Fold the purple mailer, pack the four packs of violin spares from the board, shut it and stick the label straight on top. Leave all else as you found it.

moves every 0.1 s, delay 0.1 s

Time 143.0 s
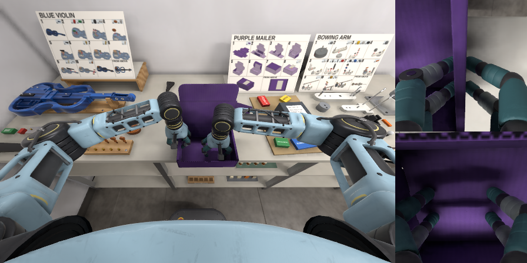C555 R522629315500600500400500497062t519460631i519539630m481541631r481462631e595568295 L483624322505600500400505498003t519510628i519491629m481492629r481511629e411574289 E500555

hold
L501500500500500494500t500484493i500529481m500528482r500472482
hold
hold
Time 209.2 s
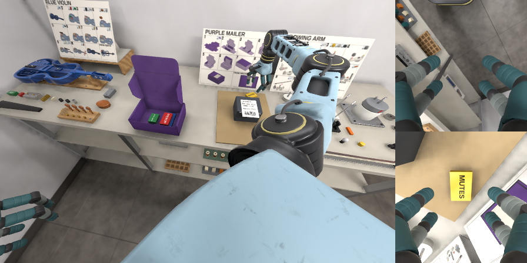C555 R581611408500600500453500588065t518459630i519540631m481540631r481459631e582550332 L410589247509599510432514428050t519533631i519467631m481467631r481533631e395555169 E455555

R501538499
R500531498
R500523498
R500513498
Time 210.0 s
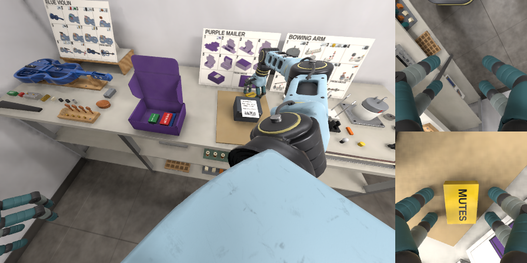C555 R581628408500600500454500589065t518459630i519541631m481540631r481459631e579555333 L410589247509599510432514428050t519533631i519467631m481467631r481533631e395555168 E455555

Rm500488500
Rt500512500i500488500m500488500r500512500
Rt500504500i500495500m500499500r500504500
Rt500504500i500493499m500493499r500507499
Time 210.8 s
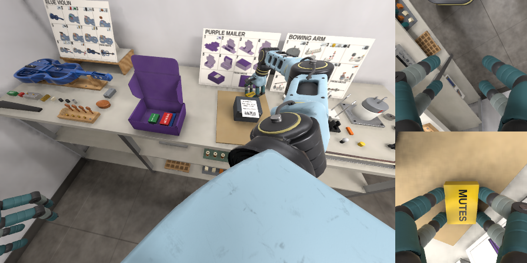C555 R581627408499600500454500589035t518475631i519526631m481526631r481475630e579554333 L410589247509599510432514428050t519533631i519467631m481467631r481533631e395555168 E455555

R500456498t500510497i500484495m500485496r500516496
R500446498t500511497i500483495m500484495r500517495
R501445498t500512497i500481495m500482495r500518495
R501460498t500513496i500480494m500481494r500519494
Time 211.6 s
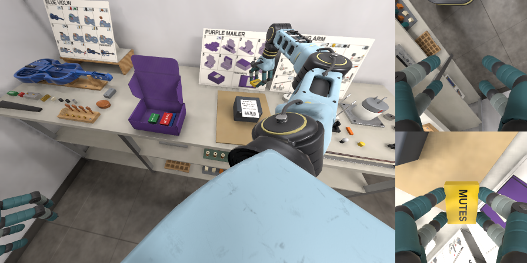C555 R581606408499600500454500589034t518476630i519526631m481526631r481475631e583549331 L410589247509599510432514428050t519533631i519467631m481467631r481533631e395555169 E455555

hold
hold
hold
R499499498
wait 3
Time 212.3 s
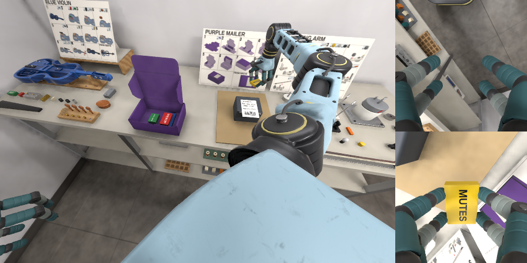C555 R581606408500600500454500589034t518476630i519526631m481526631r481475631e583549331 L410589247509599510432514428050t519533631i519467631m481467631r481533631e395555168 E455555

R476494482501493500500
R453491464500486500500
R434488448500480500500
R428488441499478500500
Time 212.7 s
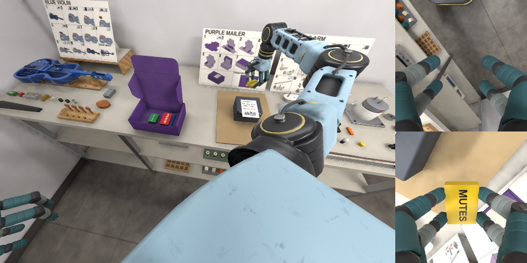C555 R573604402500600501447500585034t518476630i519526631m481526631r481475631e587545328 L410589247509599510432513428050t519533631i519467631m481467631r481533631e395554168 E455555

R426491440499478501500
R426495442498478501500
R426499443498477501500
R425501443499477501500
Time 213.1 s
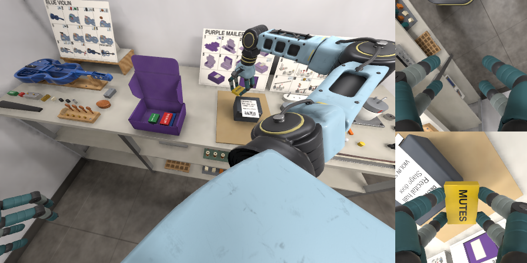C555 R549602384501600501428500569034t518476630i519526631m481526631r481475631e593538321 L410589247509599510432514428050t519533631i519467631m481467631r481533631e395555169 E455555

R425502442499477501500
R425503442499477501500
R425501442499477501500
R425499443499477501500
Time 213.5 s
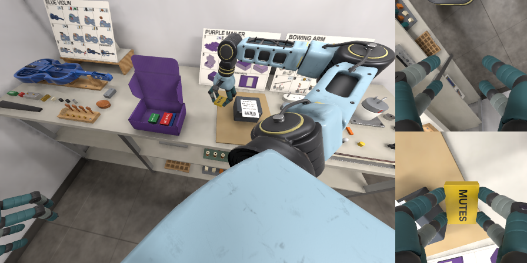C555 R528602367501600501414501551034t518476630i519526631m481526631r481475631e591540324 L410589247509599510432514428050t519533631i519467631m481467631r481533631e395555169 E455555

R426497444499477501500
R425496447499478501500e448540537
R425496459500482501500
R423497474500487501500
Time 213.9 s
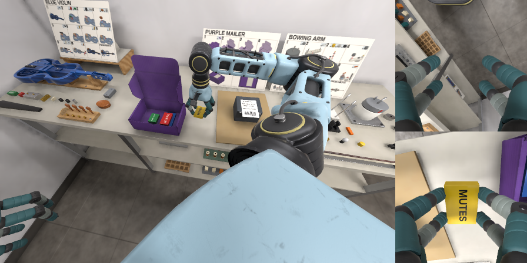C555 R501602347501600500403501525034t518476630i519526631m481526631r481475631e579552334 L410589247509599510432513428050t519533631i519467631m481467631r481533631e395555169 E455555

R422499491
R422500504
R426503515500499501500
R431505523
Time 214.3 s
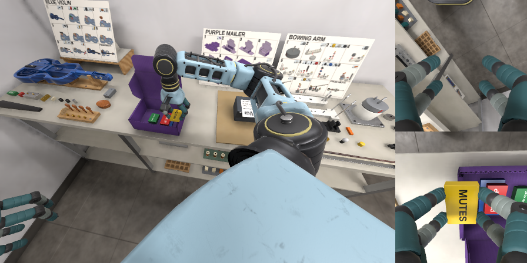C555 R476602344501600499401501517034t518476630i519526631m481526631r481475631e554563343 L411589247509599510432513428050t519533631i519467631m481467631r481533631e396554169 E455555

R438509529
R444512533
R449516535
R456521533
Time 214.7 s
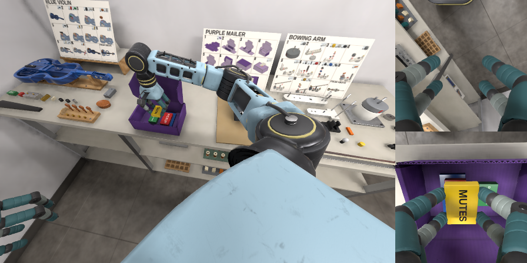C555 R458604351501600498401501516034t518476630i519526631m481526631r481475631e532565343 L411589247509599510432514428050t519533631i519467631m481467631r481533631e396554169 E455555

R470532524
R484542514
R495541506
R500534503e500509497
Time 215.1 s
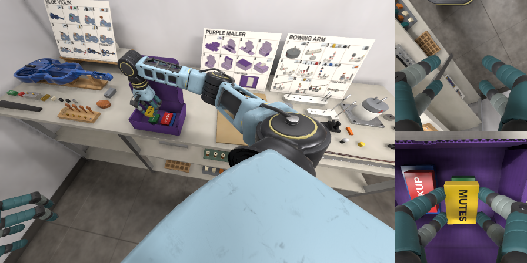C555 R446613359501600498401501516034t518476630i519526631m481526631r481475631e519566339 L411589247509599510432514428050t519533631i519467631m481467631r481533631e396554168 E455555

R502524502
R502517501t500511497i500482495m500484496r500516495
R502510500t500504499i500494499m500494499r500506499
Rt500499500i500501500m500501500r500499500
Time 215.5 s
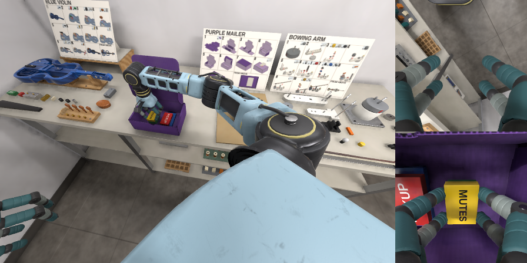C555 R445623360500600500401500516034t518476630i519526631m481526631r481475631e518569338 L411589247509599510432514428050t519533631i519467631m481467631r481533631e396554168 E455555

Rt500497500i500503500m500503500r500497500
Rt500495500i500505500m500505500r500495500
Rt500491500i500507500m500508500r500491500
Rm500505500r500493500
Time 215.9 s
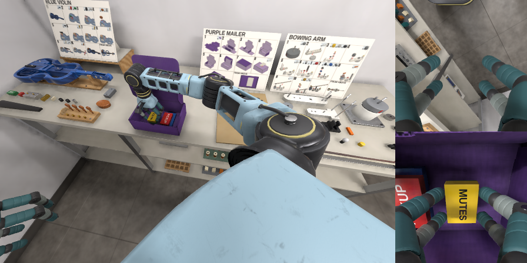C555 R445624360500600500401500516042t518472630i519530631m481530631r481472631e519569338 L411589247510599510432514428050t519533631i519467631m481467631r481533631e396554168 E455555

Rt500496501i500503500
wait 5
R502500500
hold
hold
hold
R501482499
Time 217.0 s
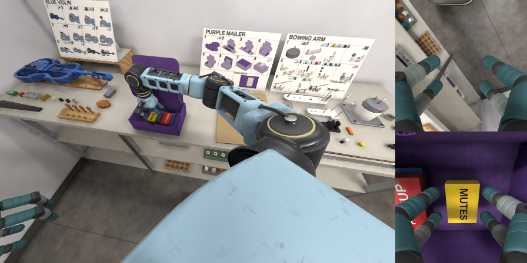C555 R445624360500600500401500516052t518466631i519534631m481534631r481466631e519569338 L411589247510599510432514428050t519533631i519467631m481467631r481533631e396554168 E455555

R502466498
R506456494
R514457489
R529467479
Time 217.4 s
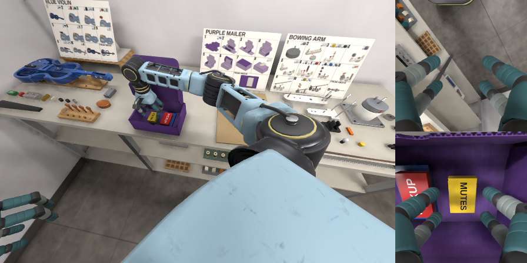C555 R446616360500600500401500516052t518466631i519534631m481534631r481466631e520567339 L411589247510599510432514428050t519533631i519467631m481467631r481533631e396554168 E455555

R542477469500498500500
R549482461499490501500
R549481458498481502500r500501500
R545477457497469502500
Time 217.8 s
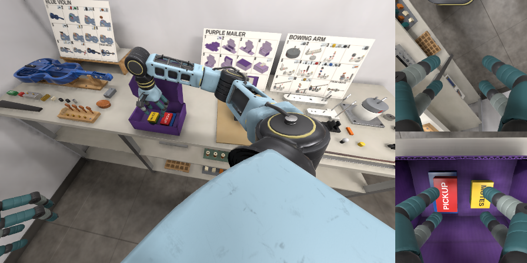C555 R456607352498600501401498514052t518466631i519534631m481534631r481466631e532566342 L411589247510599510432514428050t519533631i519467631m481467631r481533631e396554168 E455555

R541474457496460503500i500499500m500499500e541489502
R538472457496455504500
R537472457496453505500t500501500i500498500m500498500r500501500
R537472457497452506500i500499500m500499500
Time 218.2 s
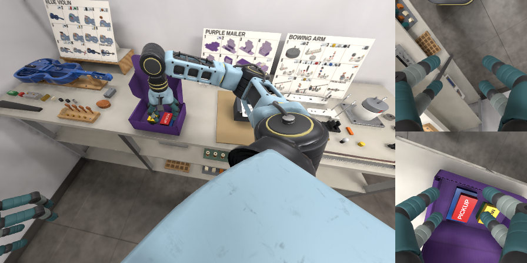C555 R468600340495600498402495481052t518466631i519534631m481534631r481466631e547564344 L411589247510599510432514428050t519533631i519467631m481467631r481533631e396554169 E455555

R535473459497454506500
R525481470498467505500
R514489483
hold
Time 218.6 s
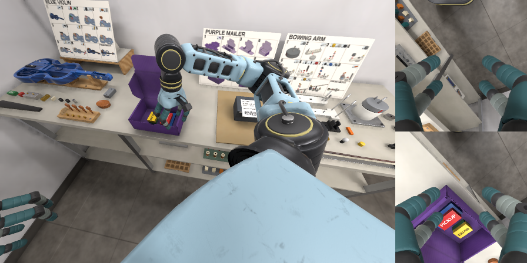C555 R481590326490599492428487432050t518467631i519533631m481533631r481467631e558560343 L411589247510599510432514428050t519533631i519467631m481467631r481533631e395554169 E455555

hold
hold
hold
B500501498
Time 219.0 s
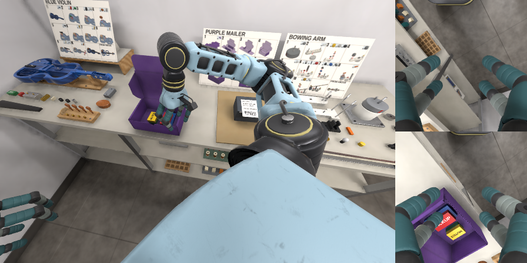C555 R482589324490599490432486428050t518467631i519533631m481533631r481467631e559559342 L411589247510599510432514428050t519533631i519467631m481467631r481533631e396554169 E455555

B501503492
R501500499 B503506484
B504510475
B506513466
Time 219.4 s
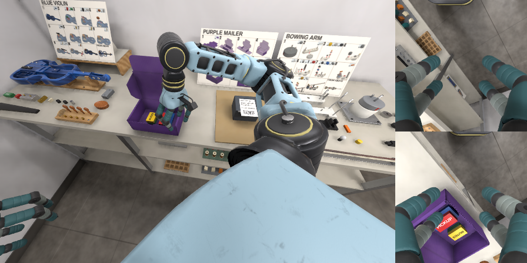C555 R482589324490599490432486428050t518467631i519533631m481533631r481467631e558559343 L410589247509599510432514428050t519533631i519467631m481467631r481533631e395554169 E455555

B507516458
B509519450
R501499499500499500500 B510522443
B512524436
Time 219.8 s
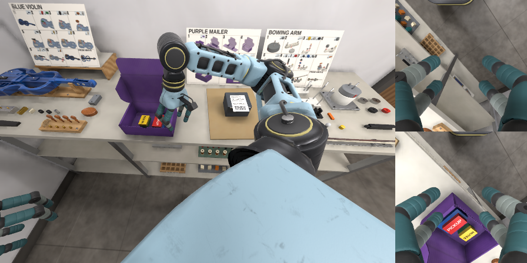C555 R482589324490599490432486428050t518467631i519533631m481533631r481467631e559559342 L410589247509599510432514428050t519533631i519467631m481467631r481533631e395554169 E455555

B512526431
B513528426
B514530422
B516531419
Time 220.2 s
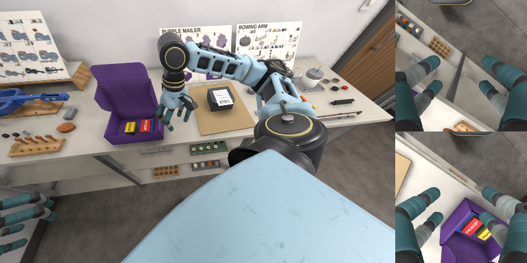C555 R482589324490599490432486428050t518467631i519533631m481533631r481467631e559559342 L410589247510599510432514428050t519533631i519467631m481467631r481533631e395554169 E455555

B516531417
B516532415
B516532415
R501500499 B516532415
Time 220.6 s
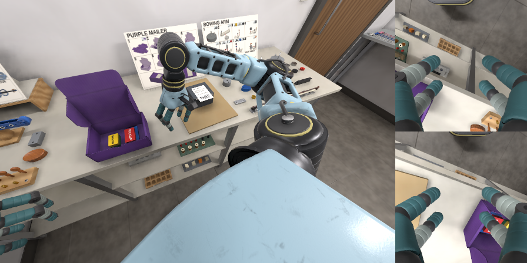C555 R482589324490599490432486428050t518467631i519533631m481533631r481467631e559559343 L410589247510599510432514428050t519533631i519467631m481467631r481533631e396555169 E455555

B515531417
B515530420
B514529423
B513527427
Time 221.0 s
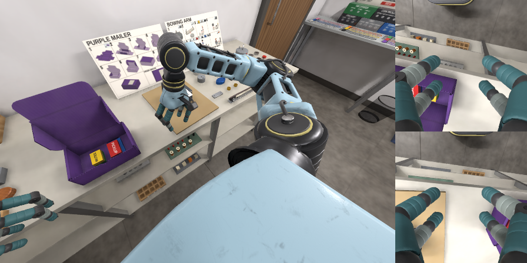C555 R482589324490599490432486428050t518467631i519533631m481533631r481467631e559559343 L411589247510599510432514428050t519533631i519467631m481467631r481533631e396555169 E455555

B512525433
B511523439
B510521445
B508518452
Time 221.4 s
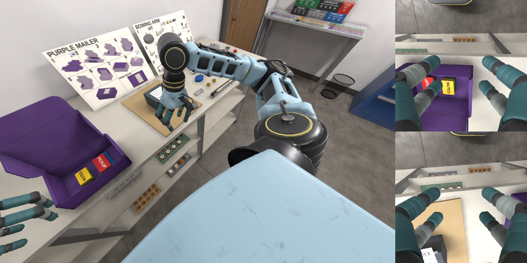C555 R482589324490599490432486428050t518467631i519533631m481533631r481467631e560559341 L411589247510599510432514428050t519533631i519467631m481467631r481533631e393554171 E455555

B507515460
B505512469
B504509477
B502506486
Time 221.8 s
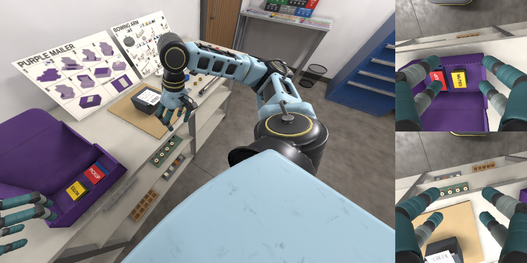C555 R482589324490599490432486428050t518467631i519533631m481533631r481467631e560559342 L411589247510599510432514428050t519533631i519467631m481467631r481533631e395554170 E455555

hold
hold
hold
hold
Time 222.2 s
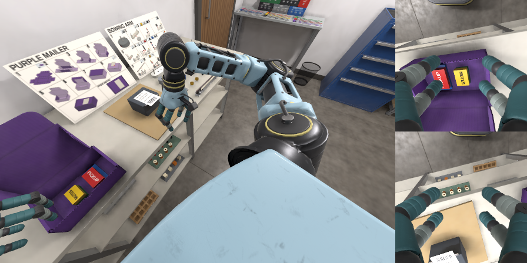C555 R482589324490599490432486428050t518467631i519533631m481533631r481467631e559559343 L411589247510599510432514428050t519533631i519467631m481467631r481533631e396554169 E455555

hold
hold
hold
hold
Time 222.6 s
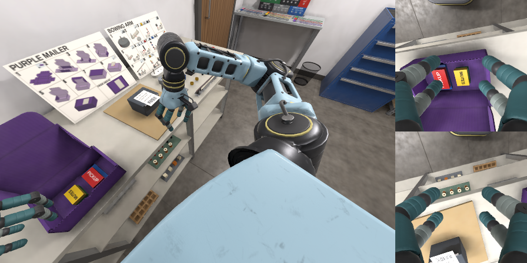C555 R482589324490599490432486428050t518467631i519533631m481533631r481467631e559559342 L411589247510599510432514428050t519533631i519467631m481467631r481533631e396554169 E455555

E510499
E534497
E568493
E600489
E621486
